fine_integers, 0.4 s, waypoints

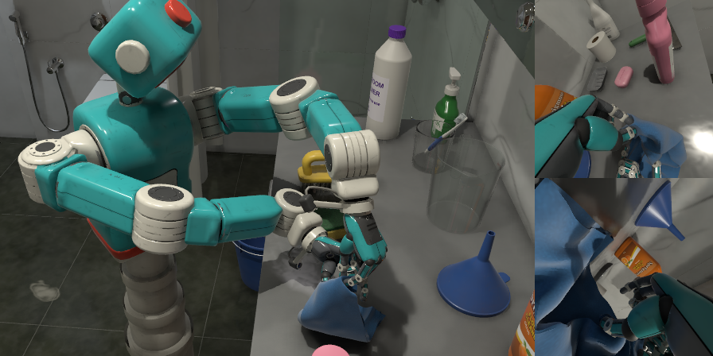R 466 93 74, 76 -60 -26, 62 78 0, 23, tips 10 8 82, 10 53 83, 4 29 49, -6 27 44, -14 26 40. L 484 62 145, -18 -27 -95, -98 0 18, 0, tips 8 -26 81, 11 -36 82, 4 -30 42, -6 -28 37, -14 -28 34. Camera 789 -336 654, -62 53 -58, 65 76 1
46595,9344,7421,6107,17536,-4709,2315,984,795,8235,1010,5336,8258,430,2865,4889,-639,2673,4384,-1417,2557,3983,48352,6212,14549,20180,-19701,836,0,765,-2599,8142,1113,-3572,8174,417,-2950,4177,-620,-2802,3703,-1415,-2777,3393

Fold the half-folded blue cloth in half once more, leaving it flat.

46608,9374,7839,6109,17533,-4705,2339,969,779,8234,1011,5350,8259,430,2865,4896,-640,2674,4389,-1404,2559,3991,48392,6217,14380,20180,-19702,831,0,1151,-3890,7629,1248,-2557,7738,414,-2957,4179,-625,-2764,3727,-1394,-2784,3401
